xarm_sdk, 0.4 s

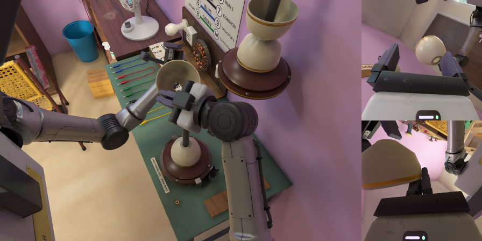R 425 91 431, -45 84 -30, -71 -55 -44, 5. L 484 216 402, -42 -57 71, -43 -56 -71, 94. Base. Camera 308 -250 866, 23 52 -83, 90 -43 -2
right.set_servo_cartesian([424.6, 90.7, 431.0, -124.6, 57.9, -1.8])
right.set_gripper_position(48)
left.set_servo_cartesian([484.4, 215.8, 402.3, -44.9, -0.6, 143.1])
left.set_gripper_position(850)
base.move(0.0, 0.0, 0.0)

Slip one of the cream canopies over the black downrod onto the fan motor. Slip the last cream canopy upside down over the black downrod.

right.set_servo_cartesian([426.1, 82.8, 404.1, -160.6, 59.1, -32.9])
right.set_gripper_position(4)
left.set_servo_cartesian([485.0, 215.9, 401.8, -44.9, -0.5, 143.0])
base.move(0.1, 0.0, 0.0)
